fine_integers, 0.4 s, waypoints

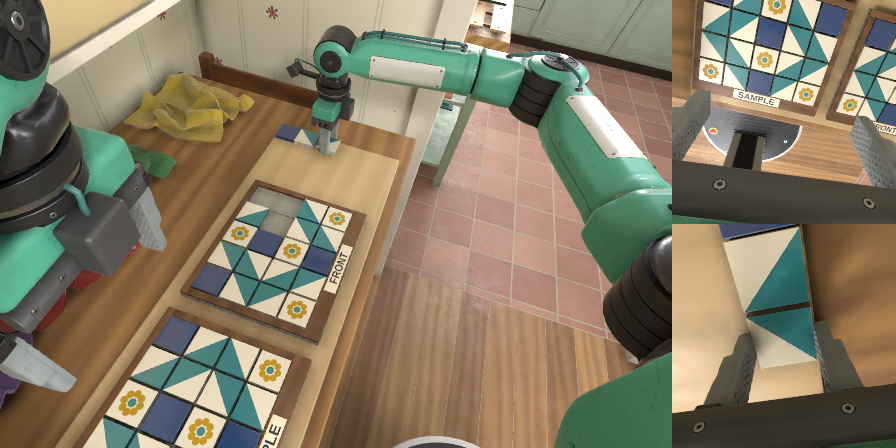R 534 -661 868, -1 0 -100, -8 -100 0, 45. L 577 -82 1154, 0 0 -100, 0 -100 0, 110. Base. Camera 399 15 1435, 8 -62 -78, -96 -25 9
53418,-66140,86846,31365,-1311,-180,4518,57670,-8221,115415,-31395,-6,33,11000,0,0,0

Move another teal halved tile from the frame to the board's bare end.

53437,-66088,86864,31359,-1311,-151,5917,57662,-8231,115409,-31381,-8,50,11000,5,10,9
